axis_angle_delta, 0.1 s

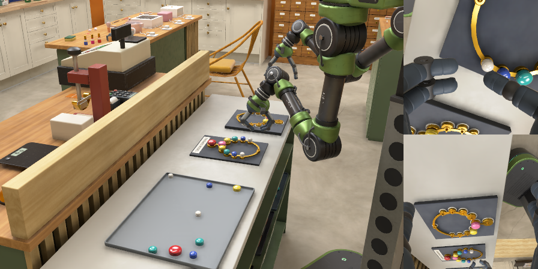R 700 -231 992, -14 22 -97, -84 -54 0, 126, tips 0 -75 146, 12 74 147, -12 74 147. L 439 186 891, -1 -2 -100, 59 81 -2, 25, tips 0 22 130, 12 -21 130, -12 -21 131. Base. Camera -712 1380 1608, 72 -57 -41, -62 -79 0

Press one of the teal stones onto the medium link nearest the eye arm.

left position: -3.4 5.3 0.1; rotation: 0.00 0.01 1.00 6.0; gripper: 2.5; thumb: 0.0 0.0 0.0; index: 0.0 -0.1 0.0; middle: 0.0 -0.1 0.0
base: 0.0 0.0 0.0
